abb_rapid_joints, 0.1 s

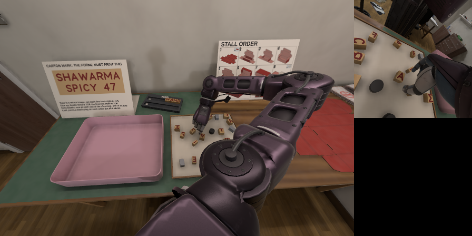R joints 69 106 -88 110 125 -81 -111, 229 -389 72, 1 0 -100, -28 96 0, 27, tips 13 12 104, 13 66 106, 6 37 62, -9 34 56, -18 32 50. Torso joints 605. Base. Head -49 49. Camera 101 -63 523, 43 -50 -75, -76 -65 0
MoveAbsJ [69.0,105.5,-87.8,109.9,125.3,-81.5,-110.8], vmax, fine, tool0;
g_MoveTo 26.6;
Set_thumb [13.0,12.4,104.4];
Set_index [12.5,66.4,105.5];
Set_middle [5.6,36.8,62.3];
Set_ring [-8.6,33.8,55.9];
Set_little [-18.2,32.5,50.2];
Set_torso [604.8];
Set_base [0.0,0.0,0.0];
Set_head [-49.3,48.6];

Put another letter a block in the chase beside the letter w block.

MoveAbsJ [55.4,106.2,-78.4,112.1,126.2,-80.8,-117.8], vmax, fine, tool0;
g_MoveTo 26.8;
Set_thumb [12.9,12.6,104.4];
Set_index [12.6,66.7,105.4];
Set_middle [5.6,36.8,61.8];
Set_little [-18.0,32.5,50.3];
Set_torso [603.5];
Set_base [0.1,0.2,0.0];
Set_head [-49.1,48.6];
